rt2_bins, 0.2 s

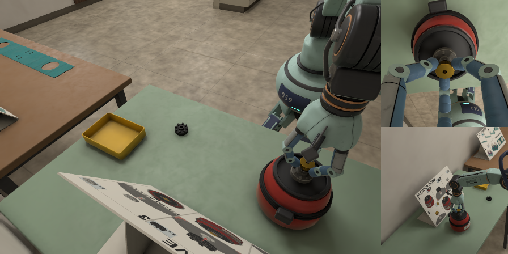R 472 303 157, 0 0 -100, -26 -97 0, 23, tips 0 -19 147, 17 10 146, -17 10 147. Camera 804 402 537, -37 -60 -71, -83 56 -4

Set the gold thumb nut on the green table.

0 128 128 129 128 128 199 240 128 128 128 128 128 128 128 128 128
